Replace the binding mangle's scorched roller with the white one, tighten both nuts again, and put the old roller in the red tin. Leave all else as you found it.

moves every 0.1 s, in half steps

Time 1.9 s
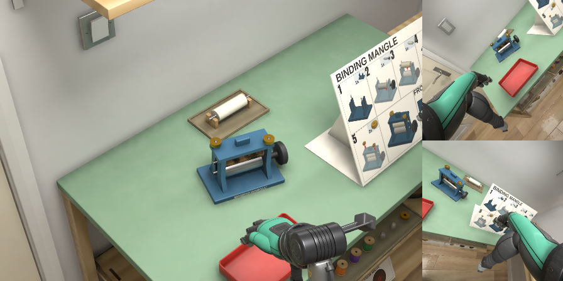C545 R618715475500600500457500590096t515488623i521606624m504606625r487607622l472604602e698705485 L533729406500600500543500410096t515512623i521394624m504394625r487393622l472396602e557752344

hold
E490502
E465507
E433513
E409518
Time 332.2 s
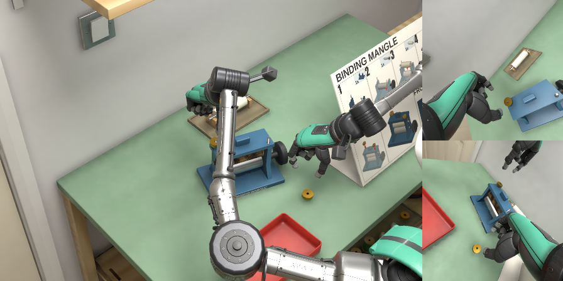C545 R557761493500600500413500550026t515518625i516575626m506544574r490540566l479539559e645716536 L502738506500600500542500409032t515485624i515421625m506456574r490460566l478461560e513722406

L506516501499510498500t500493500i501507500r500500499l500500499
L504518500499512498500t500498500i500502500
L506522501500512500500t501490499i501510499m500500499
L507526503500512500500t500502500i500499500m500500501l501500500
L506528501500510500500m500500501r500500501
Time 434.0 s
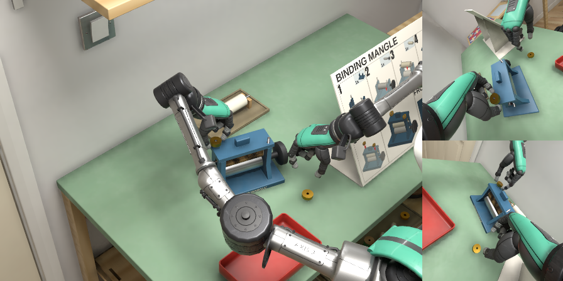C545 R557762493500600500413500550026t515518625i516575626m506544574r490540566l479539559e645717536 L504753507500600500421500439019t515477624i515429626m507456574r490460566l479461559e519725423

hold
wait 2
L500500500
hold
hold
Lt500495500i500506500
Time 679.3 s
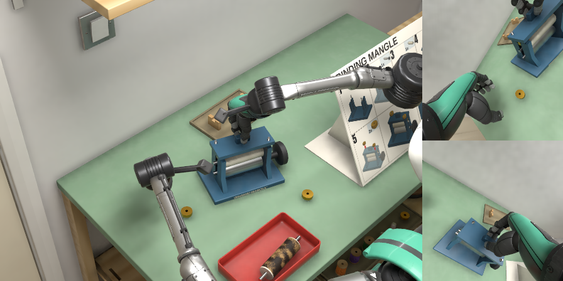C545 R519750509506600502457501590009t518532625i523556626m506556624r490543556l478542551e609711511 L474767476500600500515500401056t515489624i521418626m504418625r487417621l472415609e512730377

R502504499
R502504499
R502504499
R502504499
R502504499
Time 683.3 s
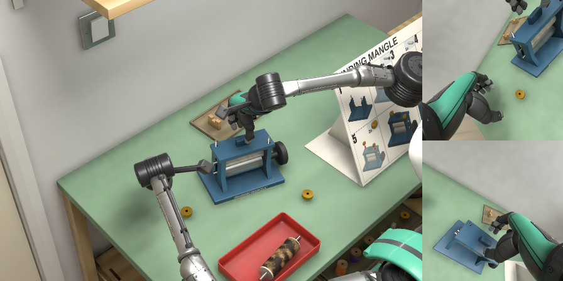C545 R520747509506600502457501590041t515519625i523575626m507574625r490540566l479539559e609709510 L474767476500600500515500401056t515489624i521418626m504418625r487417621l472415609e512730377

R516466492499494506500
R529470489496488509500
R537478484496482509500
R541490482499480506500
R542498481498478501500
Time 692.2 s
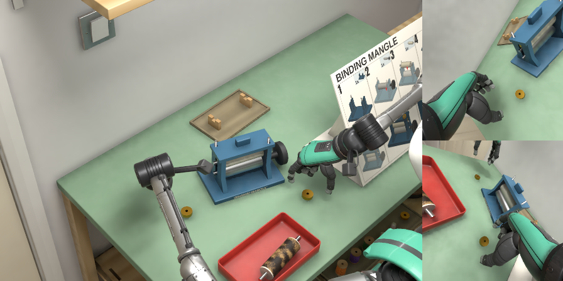C545 R560775493500600500407500536048t515503624i515589625m506543574r490540566l479539559e650726539 L474767476500600500515500401056t515489624i521418626m504418625r487417621l472415609e512730377

R498512501t500513500i500493500
R498510501t500510500i500495500
R500510500t500504500i500495500
R500510500t500503500i500495500
R500512500t500502500i500495500
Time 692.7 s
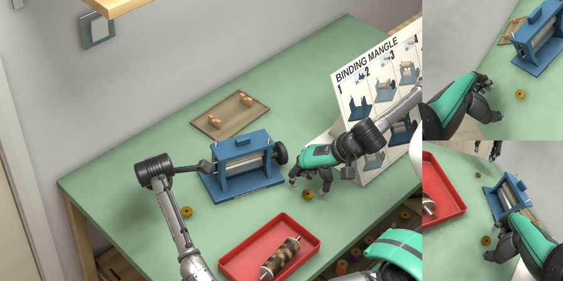C545 R560778493500600500407500536032t515515624i515581625m506543574r490540566l479539559e650728539 L474767476500600500515500401056t515489624i521418626m504418625r487417621l472415609e512730377

R500512500t500503500i500495500
R502512499t500503500i500496500
R502510499t500501500i500498500
R500510500t500504500i500495500
R500510500t501500500i499500500
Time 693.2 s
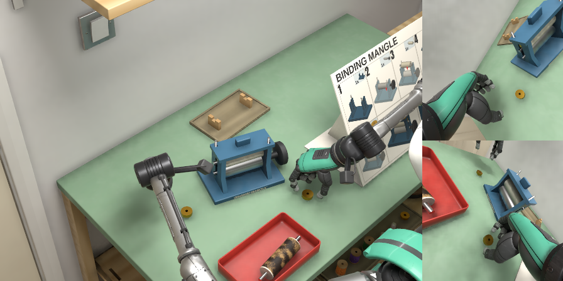C545 R560781493500600500407500536025t515519624i515575625m506543574r490540566l479539559e650729539 L474767476500600500515500401056t515489624i521418626m504418625r487417621l472415609e512730377

R500510500t500499500i500501500
hold
R500502500
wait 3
R502500499
R502502499
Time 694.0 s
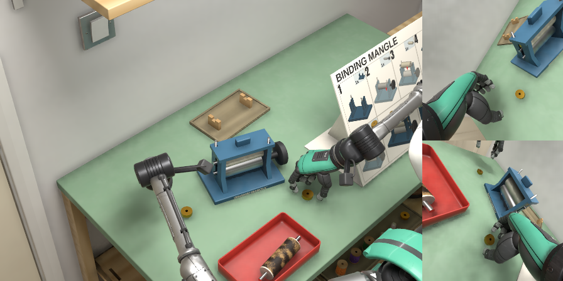C545 R560783493499600500407500536028t515517624i515577625m506543574r490540566l479539559e650730539 L474767476500600500515500401056t515489624i521418626m504418625r487417621l472415609e512730377

hold
R501502502
hold
hold
R500500500
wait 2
R500500500
R500502500t500503500i500497500
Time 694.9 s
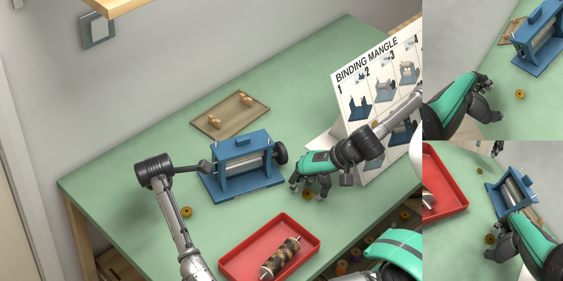C545 R560783493500600500407500536028t515517624i515577625m506543574r490540566l479539559e650730539 L474767476500600500515500401056t515489624i521418626m504418625r487417621l472415609e512730377

Rt500505500i500495500
Rt500505500
Rt500505500i500495500
Rt500504500i500495500
Rt500504500i500495500
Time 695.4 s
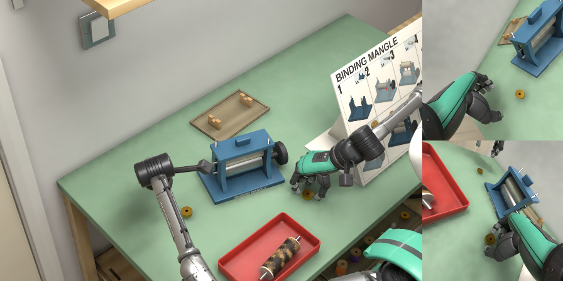C545 R560784493500600500407500536019t515523624i515570626m506543574r490540566l479539559e650731539 L474767476500600500515500401056t515489624i521418626m504418625r487417621l472415609e512730377

Rt500504500i500495500
Rt500505500i500495500
Rt500505500i500494500
Rt500501500i500494500
Rt500504499i500495499
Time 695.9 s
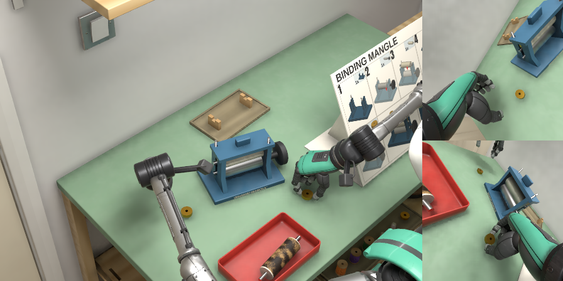C545 R560783493499600500407499536014t515526625i515566626m506543574r490540566l479539559e650731539 L474767476500600500515500401056t515489624i521418626m504418625r487417621l472415609e512730377

R503502501499500498500t500509498i501491497m500500497r500500497l500501498
Rt501510497l501500497
Rt501511497i502490497m500500497r500500497l501501497
R500498500t501508498i501493498m500500497r500500497l501501498
R500492500i501491498m500500497l500500498
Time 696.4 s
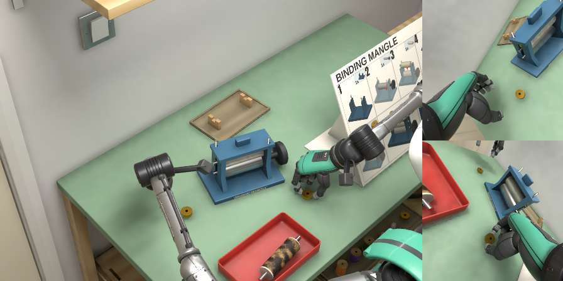C545 R560783493500600499407500536012t515528624i515565625m506544570r490540562l479540556e650731539 L474767476500600500515500401056t515489624i521418626m504418625r487417621l472415609e512730377

R502482499500498500500i501492498m500500497r500500497l500500498
R501474497t500505499i500494499m500500497r500501498
R499470498i501494499l500501499
R499468498502500499500m500501500r500501500
R498464501m500500501l500500501
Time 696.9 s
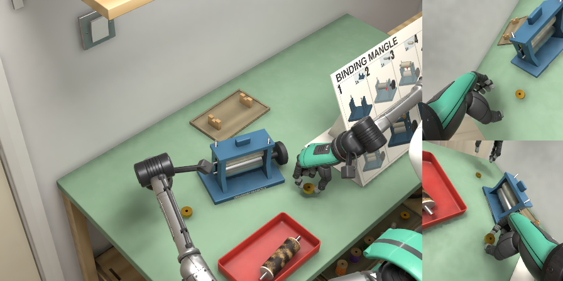C545 R560776493500600500406500535013t515527624i515566626m507544567r490541560l479540554e650728539 L474767476500600500515500401056t515489624i521418626m504418625r487417621l472415609e512730377

R497460502
R495456503
R492454503
R489454502
R488452503
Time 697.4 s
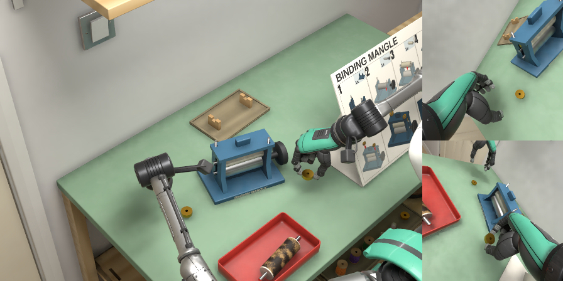C545 R558765494500600500407500535012t515527624i515566626m507544567r490541560l479540555e649723539 L474767476500600500515500401056t515489624i521418626m504418625r487417621l472415609e512730377

R486452504
R484452505
R484454508
R481452512
R478450514e490474492
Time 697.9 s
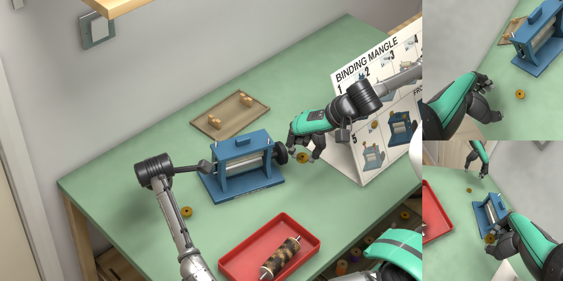C545 R554753496501600500406500535012t515527624i515566626m507544567r490541560l479540555e646718537 L474767476500600500515500401056t515489624i521418626m504418625r487417621l472415609e512730377

R475452516
R472456520
R470470521
R469478522
R469488522
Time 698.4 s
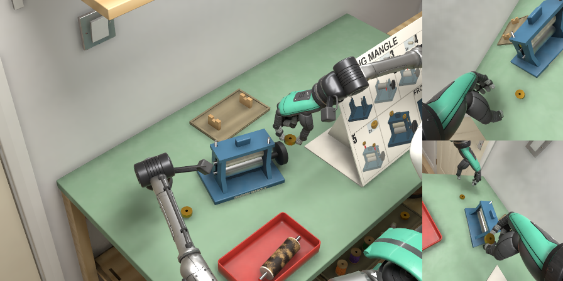C545 R546744501501600500406501535012t515527624i515566626m507544567r490541560l479540555e642713535 L474767476500600500515500401056t515489624i521418626m504418625r487417621l472415609e512730377

R470494523
R473500524
R475500525
R476500522
R477500519
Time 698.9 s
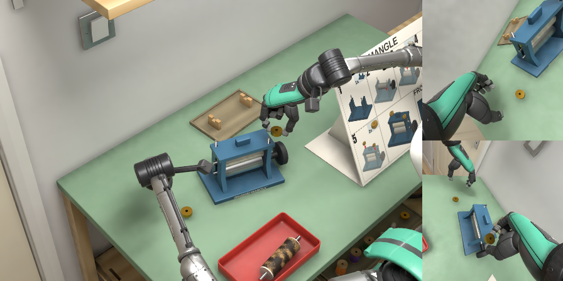C545 R539744507501600500406501535012t515527624i515565626m507544567r490541560l479540555e638714534 L474767476500600500515500401056t515489624i521418626m504418625r487417621l472415609e512730377

R480502517
R484502517
R492500510
hold
hold
R500500500
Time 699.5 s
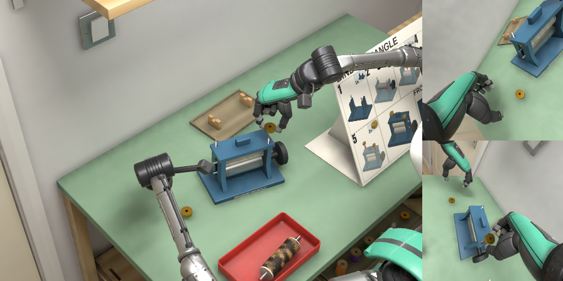C545 R536744510500600500406500535012t515527624i515565626m507544567r490541560l479540555e636715533 L474767476500600500515500401056t515489624i521418626m504418625r487417621l472415609e512730377

R500504500
R498506501
R498508501
R498508501
R499510503
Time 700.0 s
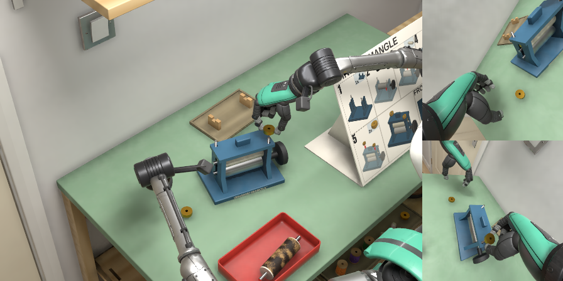C545 R535746511500600500406500535012t515527624i515565626m507544567r490541560l479540555e636715533 L474767476500600500515500401056t515489624i521418626m504418625r487417621l472415609e512730377

R499510503
R499510503
R498508501
R500508500
R499506498
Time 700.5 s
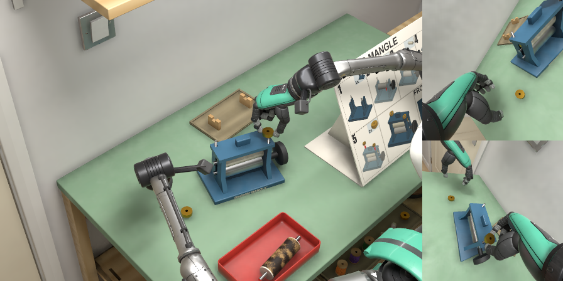C545 R535749511500600500406500535012t515527624i515565626m507544567r490541560l479540555e636717533 L474767476500600500515500401056t515489624i521418626m504418625r487417621l472415609e512730377

hold
R500500500
hold
hold
Rt501505499m500500501r500500501
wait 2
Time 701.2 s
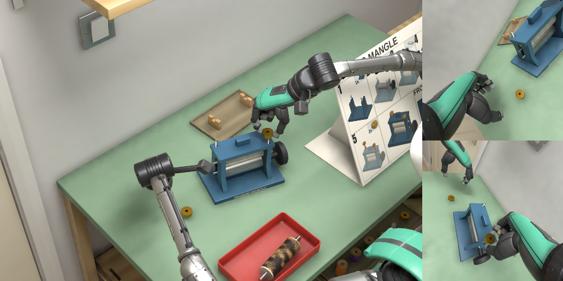C545 R535749511500600500406500535012t515527624i515565626m507544568r490541561l479540555e636717533 L474767476500600500515500401056t515489624i521418626m504418625r487417621l472415609e512730377

hold
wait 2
R503500498
R505500497
R505500497
R505500497
